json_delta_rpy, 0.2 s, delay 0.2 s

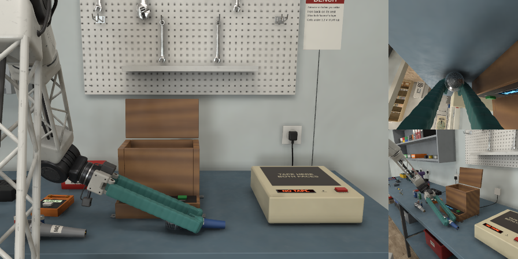R 656 218 31, 65 -63 -42, 70 72 0, 31. Camera -23 -449 471, 70 69 -18, 70 -71 0

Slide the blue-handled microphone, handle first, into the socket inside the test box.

{"arm": {"position": {"x": -1.1, "y": 8.2, "z": 50.1}, "rotation": {"roll": 4.4, "pitch": 3.6, "yaw": -1.2}, "grip": 0.00}}
